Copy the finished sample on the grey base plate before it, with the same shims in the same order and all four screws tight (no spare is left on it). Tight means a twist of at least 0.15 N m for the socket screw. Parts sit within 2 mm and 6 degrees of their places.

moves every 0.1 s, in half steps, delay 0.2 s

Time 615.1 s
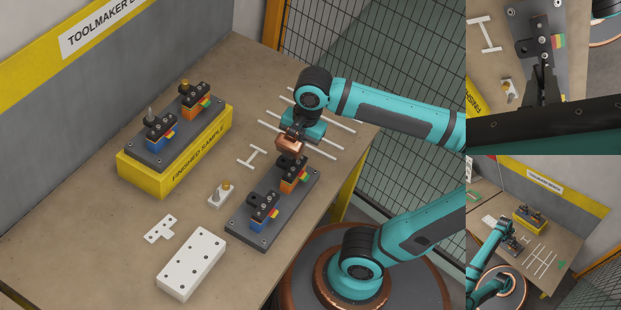C549 R557785494497600498586502450006

hold
hold
hold
R501498497
hold
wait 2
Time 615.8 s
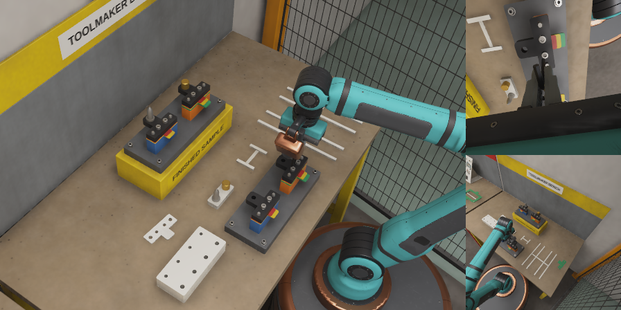C549 R557785493497600498587502451006

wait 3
R500502500
hold
R500504500
R500504500
R500504500
R502504499
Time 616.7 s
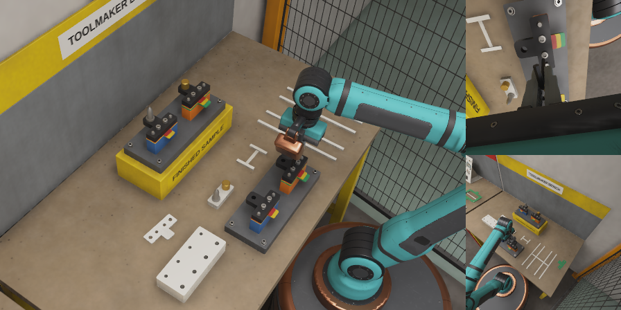C549 R557785493497600498587502451006

R502504499
R502504499
R500504500
R500504500
R500504500
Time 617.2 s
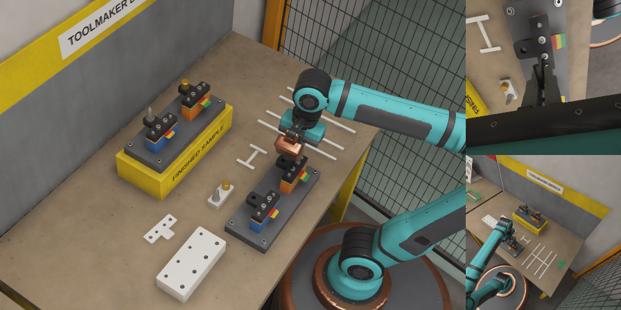C549 R557787493497600498587502451006

R500504500
R502504499
hold
hold
R500498500
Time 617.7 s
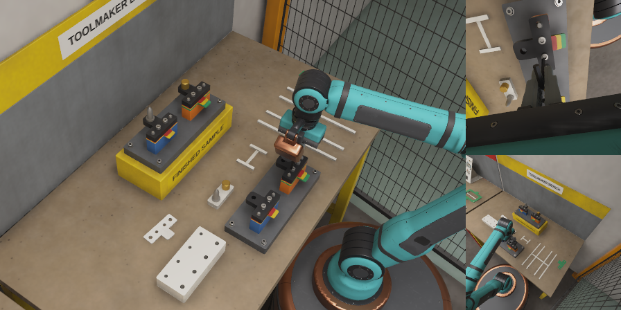C549 R557787493497600498587502451006

hold
hold
hold
hold
hold
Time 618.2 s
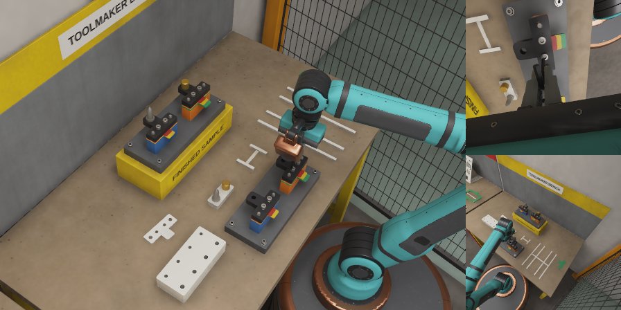C549 R557787493497600498587502451006

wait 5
R500502500
hold
R502504499
R502504499500504500500
R502502499500510500500
R500502500500516500500
R500502500500518500500
R500502500500520500500
R500502500500520500500
R500502500500520500500
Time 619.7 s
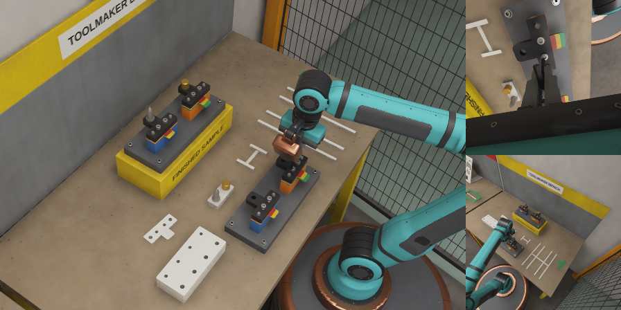C549 R557787493496600498583502444006

R500504500500520500500
R500502500500520500500
R500502500500520500500
R500502500500520500500
R500502500500520500500
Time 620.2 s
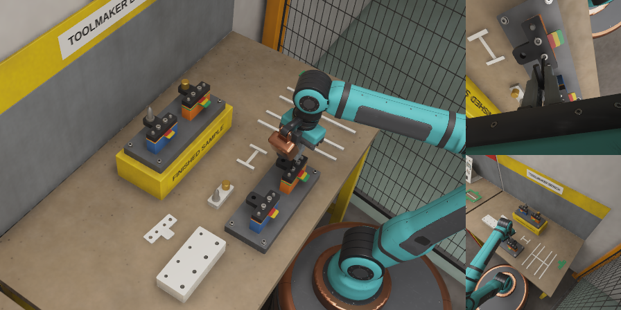C549 R557787493496600499573502432006

R500502500500520500500
R500502500500520500500
R500502500500520500500
R500502500500520500500
R500504500500520500500
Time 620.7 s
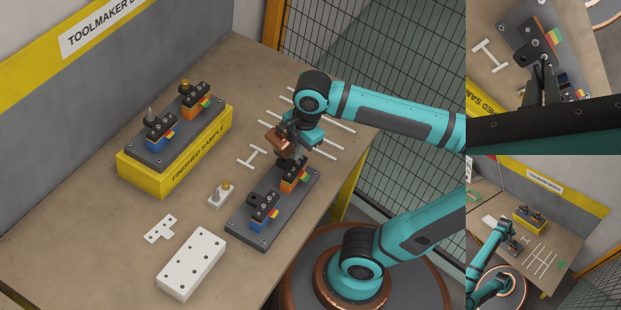C549 R557787493496600499562502422006

R500502500500520500500
R500502500500520500500
R500502500500520500500
R500502500500520500500
R500502500500520500500
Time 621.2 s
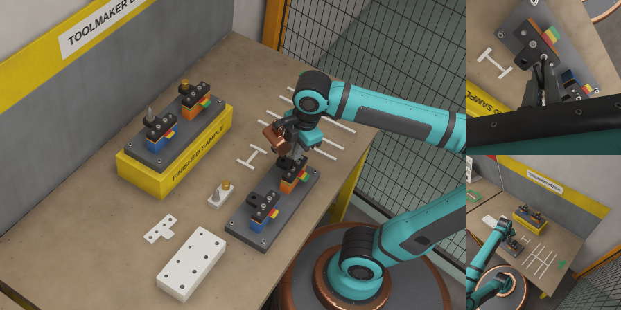C549 R557787493496600500549501413006

R500502500500520500500
R500502500500520500500
R500504500500520500500
R500502500500520500500
R500502500502520501500
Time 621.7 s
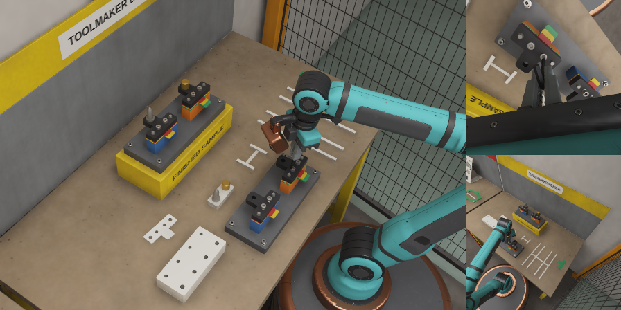C549 R557787494497600500536501407006

R500502500502520501500
R500502500500520500500
R500502500500520500500
R500502500500520500500
R500504500500520500500
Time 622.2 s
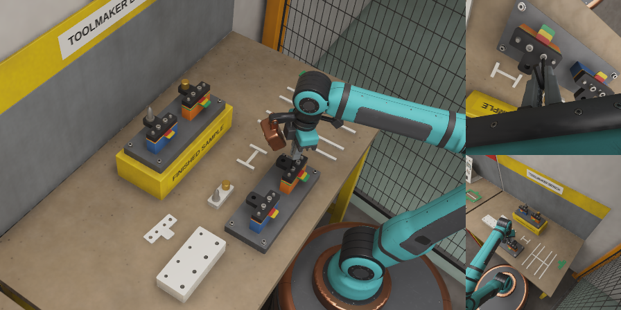C549 R557787494496600501521502402006

R500502500500520500500
R500502500500520500500
R500502500500520500500
R500502500500520500500
R500502500500520500500
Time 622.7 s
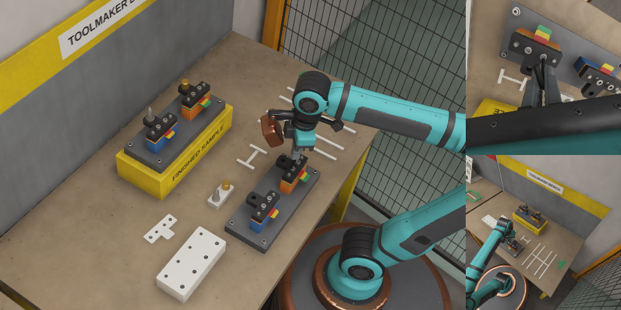C549 R557787494497600501506501400006

R500502500500520500500
R500504500500520500500
R500502500500520500500
R500502498502520500500
R500502498502520500500
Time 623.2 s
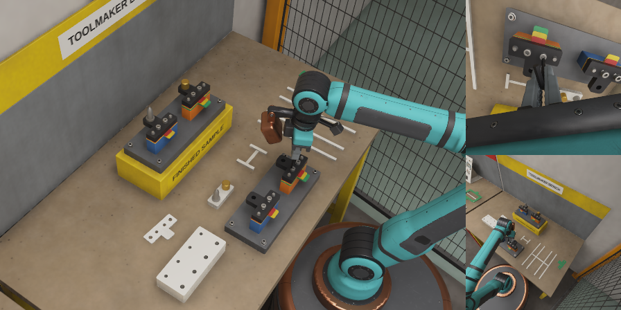C549 R557787494497600501491501400006

R500502500500520500500
R500502502498520500500
R500502500500520500500
R500502500502520500500
R500504500502520499500
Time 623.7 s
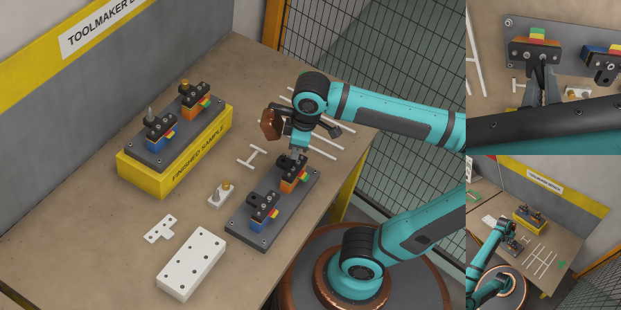C549 R557787494497600502476501403006

R500502500500520500500
R500502500500520500500
R500502500500520500500
R500502500500520500500
R500504500500520500500
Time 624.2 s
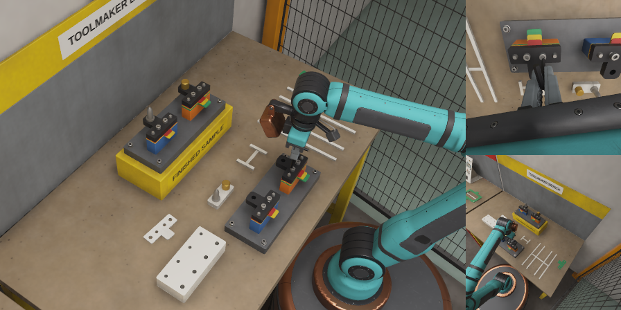C549 R557787494498600503461502408006

R500502500500522500500
R502502499500522500500
R502502499500520500500
R502504499500520500500
R500502500500520500500
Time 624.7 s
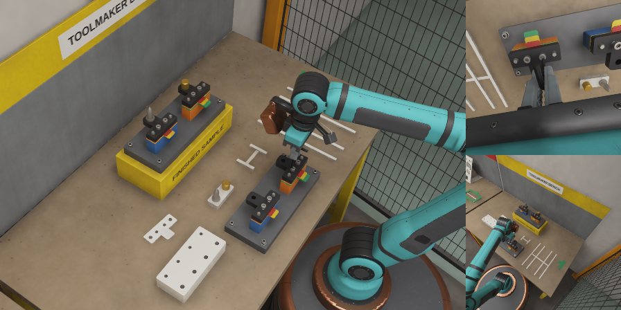C549 R557787494498600503447502415006

R500502500500520500500
R500502500500520500500
R500504500500520500500
R502502499500520500500
R503502500500520500500
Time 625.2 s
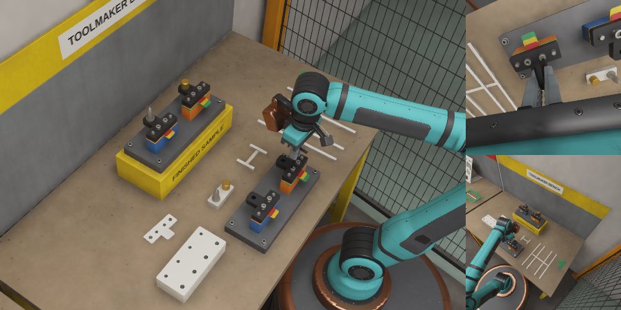C549 R557787494498600503435501424006

R503502500500520500500
R501504501500520500500
R500502500501520499500
R500502500501520498500
R500502500500520500500
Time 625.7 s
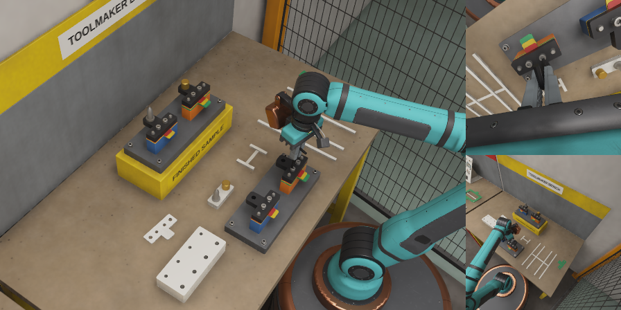C549 R557787494498600503424501434006

R500504500500520500500
R500504500500520500500
R501502498500520500500
R501502498500520500500
R501502498500520500500
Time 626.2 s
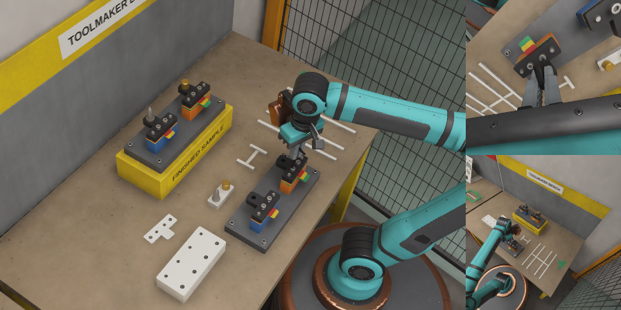C549 R557787494499600504415501447006

R501502498500520500500
R500504500498520499500
R502502501498520499500
R500502500501520498500
R500502500501520498500
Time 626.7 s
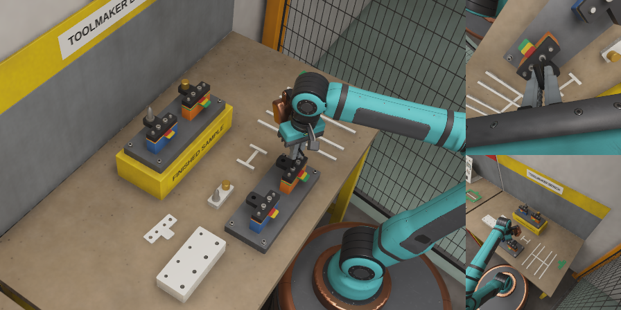C549 R557787494499600504408501460006

R500504500500520500500
R500504500500520500500
R500502500500520500500
R500502500500520500500
R500502500500520500500
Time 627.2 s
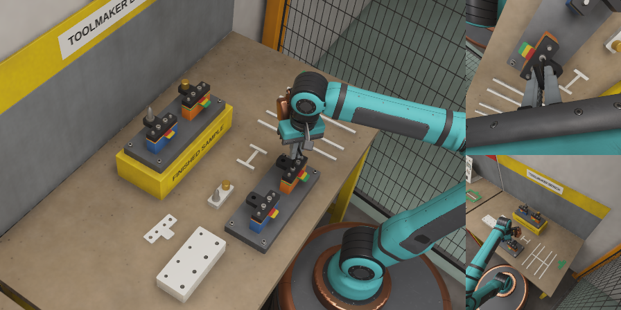C549 R557787494500600503403501474006

R500504500500520500500
R502504500500520500500
R502502500500520500500
R502502500500522500500
R500502500500522498500
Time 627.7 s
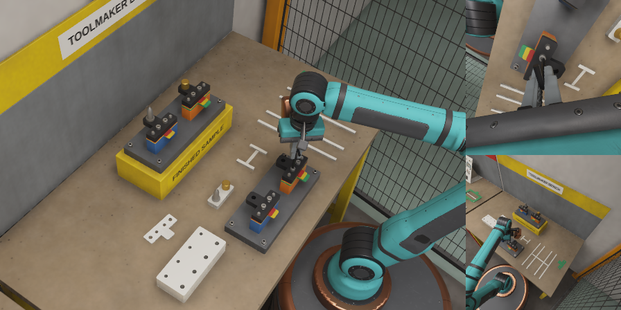C549 R557787494501600503401501489006

R500504498500520498500
R498504498500520498500
R500502498500520500500
R500502500500520500500
R500502500500520500500
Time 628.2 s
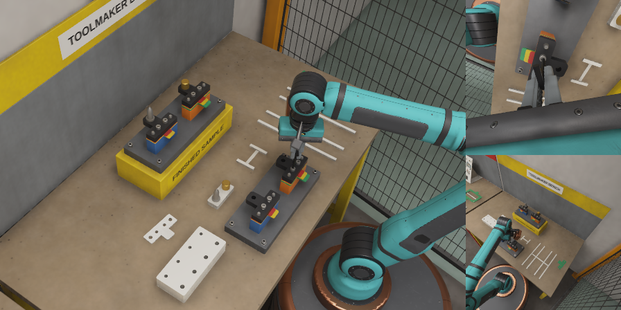C549 R557787494502600503400502505006

R500504500500520500500
R500504500500520500500
R500502500500520500500
R500502498500520500500
R500502498500520500500
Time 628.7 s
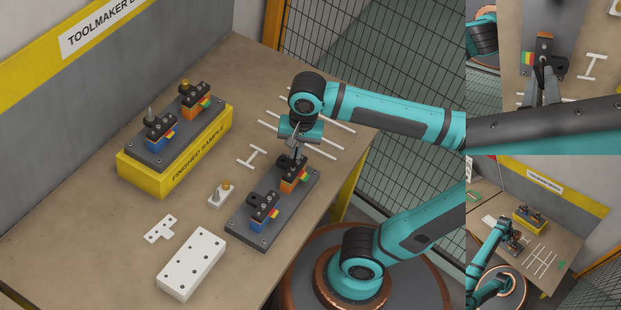C549 R557787494502600503402502520006

R502502499498520501500
R502504499498520501500
R502502499500520500500
R502502499500520500500
R502502499500520500500
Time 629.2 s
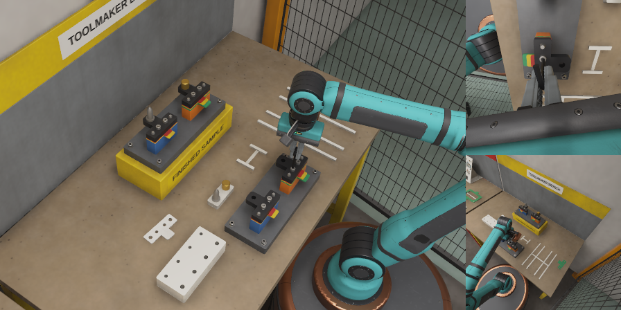C549 R557787494502600502406502535006

R502504499500520500500
R502504499500520500500
R502502499500520500500
R500502500499520498500
R500502500499520498500
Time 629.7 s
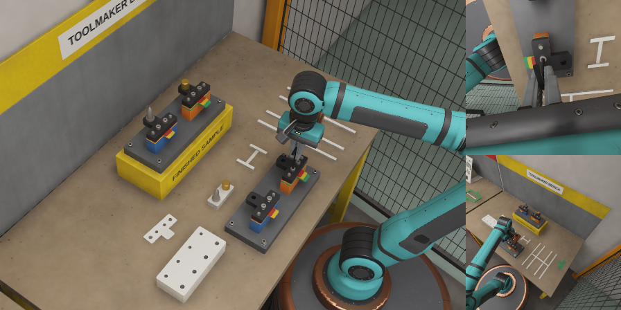C549 R557787494502600502413501549006

R500502500499520498500
R500502500500516500500
hold
hold
hold
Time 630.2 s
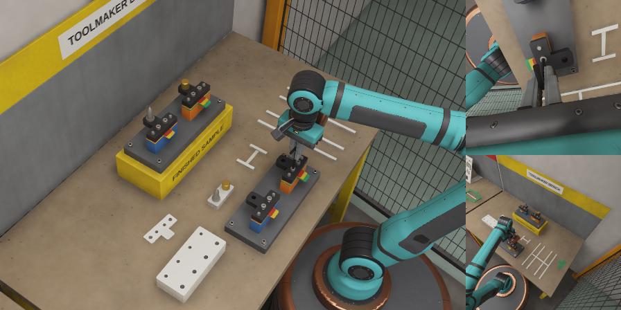C549 R557788494503600501421502561006

R500498500
R500496500
R500494500
R502492499
R503490500
hold
